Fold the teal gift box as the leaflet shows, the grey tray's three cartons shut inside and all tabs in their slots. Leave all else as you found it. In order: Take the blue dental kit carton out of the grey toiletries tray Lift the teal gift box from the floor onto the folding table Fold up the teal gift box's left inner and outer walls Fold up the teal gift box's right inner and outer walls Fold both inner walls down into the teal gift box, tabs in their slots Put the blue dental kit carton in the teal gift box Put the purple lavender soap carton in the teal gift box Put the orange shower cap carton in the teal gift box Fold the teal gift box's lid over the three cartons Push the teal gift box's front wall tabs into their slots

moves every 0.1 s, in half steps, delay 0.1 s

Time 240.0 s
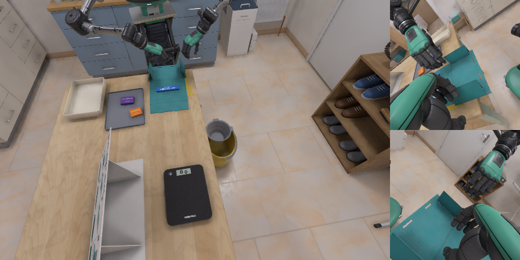C557 R446664468499600501596500527047t515516625i521578626m504578625r487579622l473580609e348621493 L492662487500600500594500535036t515479624i521428625m504428625r487427622l472425610e545618571

R511492483499534498500 L535476506500498500500
R510494481499536498500 L535478506500494500500
R507496480500538500500 L533482507500486500500
R508498482500536500500 L530490509500480500500
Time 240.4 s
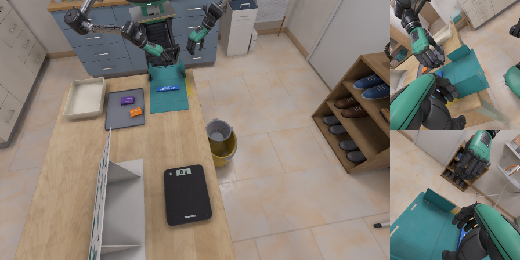C557 R448662464500600501600500501052t515513625i521580625m504580625r487581621l472583609e348620494 L500657488500600500592500538036t515479624i521428625m504428625r487427622l472425610e547616575

R508498482498536501500 L529494511500474500500
R508498482498536501500 L529496511500470500500
R511498483499536498500 L530496513500468500500
R511500483499536498500 L528496514500468500500
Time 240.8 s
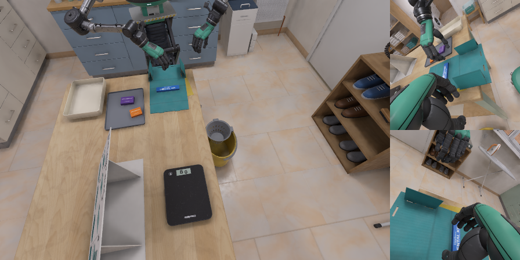C557 R450662460500600500597500474052t515513625i521580625m504580625r487581621l472583609e348621494 L506656490500600500583500556036t515479624i521428625m504428625r487427622l472425610e550613583

R509500484500536500500 L527496512500470500500
R509500484500536500500 L527496512500470500500
R510500481500536500500 L529496511500468500500
R510500481498536501500e517502493 L528496510500468500500
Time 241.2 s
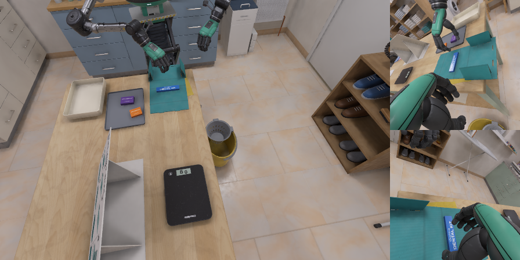C557 R452662456501600501586500449052t515513625i521580625m504580625r487581621l472583609e351622493 L512655493500600500568500574036t515479624i521428625m504428625r487427622l472425610e552610591

R511500483498536501500 L526496511500470500500
R509500484500536500500 L527496512500470500500
R509500484500536500500 L527496512500470500500
R508500482498536501500 L527496512500468500500
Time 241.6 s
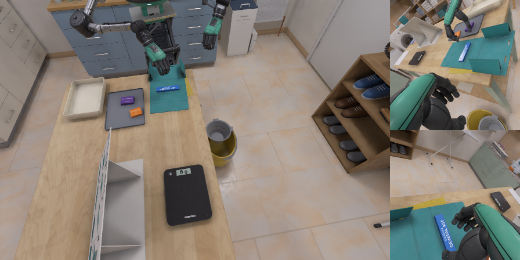C557 R454662452501600501569500428052t515513625i521580625m504580625r487581621l472583609e356624492 L518655495500600500549500587036t515479624i521428625m504428625r487427622l472425610e553606598

R510498481498536501500 L527494512500468500500
R510498481500536500500 L530494513500470500500
R510498481500536500500 L530494513500470500500
R510500481498536501500 L527494512500470500500
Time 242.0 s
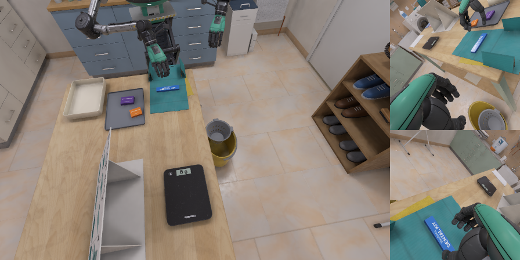C557 R456662448501600501548500412052t515513625i521580625m504580625r487581621l472583609e363625491 L524654498500600500528500596036t515479624i521428625m504428625r487427622l472425610e553601603

R511500483498536501500 L526494511500470500500
R509500484500534500500 L526496511500470500500
R508500486500530500500 L523496508500474500500
R507500487500524500500 L520498507502480499500
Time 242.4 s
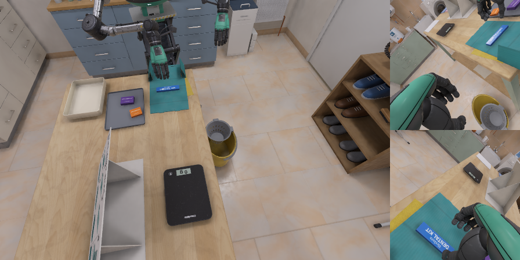C557 R458662444501600500523500403052t515513625i521580625m504580625r487581621l472583609e371627490 L530653500500600500505500600036t515479624i521428625m504428625r487427622l472425610e553598607

R503500494498514501500 L509498504502488499500
R501500497
L500500500
hold
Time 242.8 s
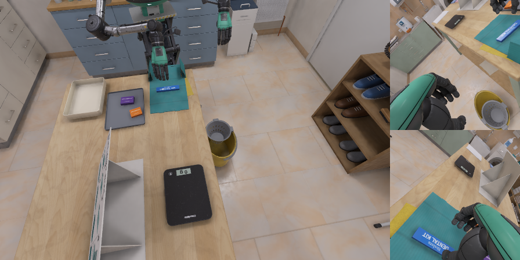C557 R459662443500600499515499401052t515513625i521580625m504580625r487581621l472583609e373627490 L532652500500600500498500600036t515479624i521428625m504428625r487427622l472425610e553598607

R498502501 L500502500
R498512501e504534511 L500512500e500512500
R498530501e514578526 L500528500e502532499
R501546502e523604533 L499542498e502548499
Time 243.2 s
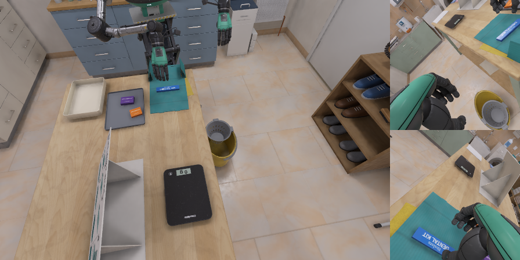C557 R459665443500600500515499401052t515513625i521580625m504580625r487581621l472583609e375634492 L532656500500600500498500600036t515479624i521428625m504428625r487427622l472425610e553601607

R500544500e527602533 L499542498e502550499
R500532500500500500500e529588532 L500532500e501542502
R500514500e530564534 L501514502e501524502
Re522532524
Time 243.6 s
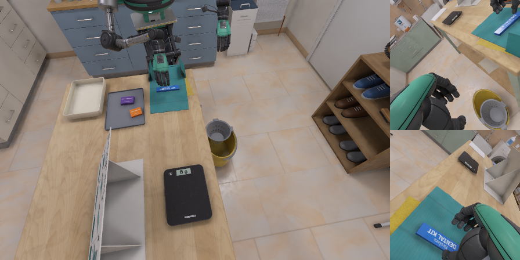C557 R459673443501600500515500401052t515513625i521580625m504580625r487581621l472583609e381653499 L532663500500600500498500600036t515479624i521428625m504428625r487427622l472425610e553610607

hold
R498500501
hold
hold
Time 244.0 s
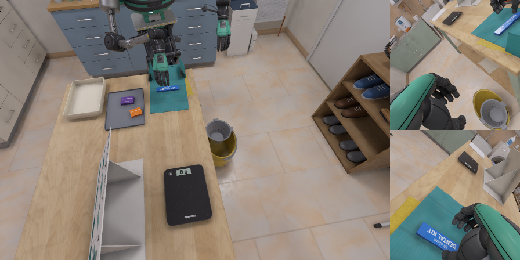C557 R458672443500600500515500401052t515513625i521580625m504580625r487581621l472583609e382654501 L532662500500600500498500600036t515479624i521428625m504428625r487427622l472425610e553609607

R500512500
R498528501 L500500500
R498542501
R498550501500502500500
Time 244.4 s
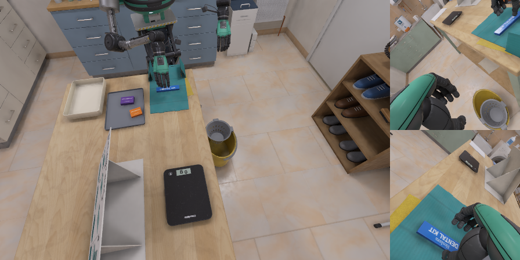C557 R458679443500600500515500401052t515513625i521580625m504580625r487581621l472583609e381655502 L532662500500600500498500600036t515479624i521428625m504428625r487427622l472425610e553610607

R500548500
R500538500
R500526500
R500518500
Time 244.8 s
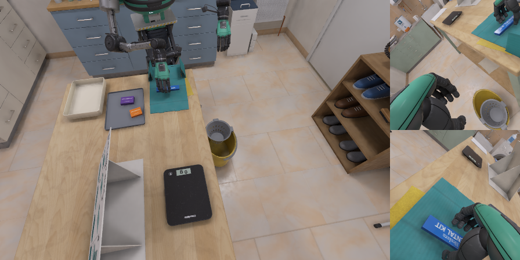C557 R458686443500600500514500401052t515513625i521580625m504580625r487581621l472583609e380658504 L532662500500600500498500600036t515479624i521428625m504428625r487427622l472425610e553610607

R501510502
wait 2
R500504500t500502500i500499500m500499500r500499500
Rt500508500i500493500m500494500r500493500l500494500
Rt500513500i500488500m500488500r500488500l500489500
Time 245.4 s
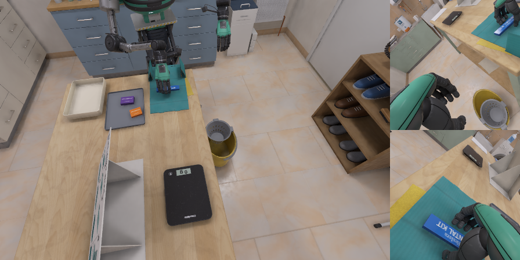C557 R458687443501600500514500401051t515513625i521580625m504580625r487580621l472583609e380658505 L532662500500600500498500600036t515479624i521428625m504428625r487427622l472425610e553610607

Ri500488500m500488500r500488500l500489500
Rt500503499i500498499m499500500r500495500l500494500
Rt501516496i499492498m500497499r500496500l500495500
Rt503527492i499486497m500494498
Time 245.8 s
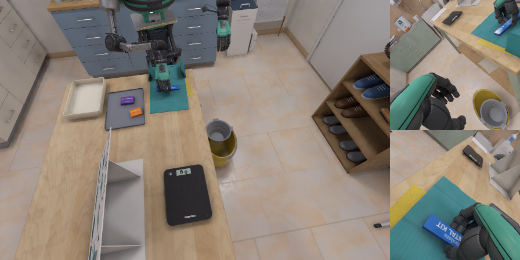C557 R458687443501600500514500401032t515523624i521570625m504571625r487569622l472571609e380658505 L532662500500600500498500600036t515479624i521428625m504428625r487427622l472425610e553610607

Rt503532489i499483496m500490498
Rt503527490m500493498r501494498l500498500
R498498501500500500500t503527490i500482495m500492498l500496500
R498492501t502526491
